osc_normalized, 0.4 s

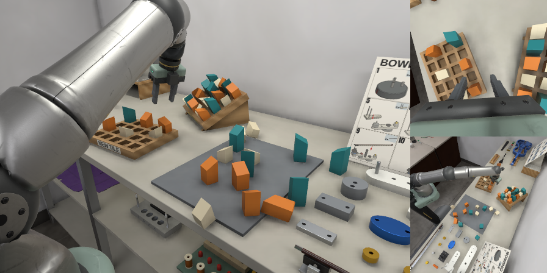R 679 -350 129, 29 16 -94, 23 -97 -10, 54. Base. Camera -256 -128 406, 85 -34 -41, -38 -92 -4

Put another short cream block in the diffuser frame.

[-0.416, -0.408, -0.009, -0.020, 0.191, -0.300, 0.02, 0.000, 0.000, 0.000]
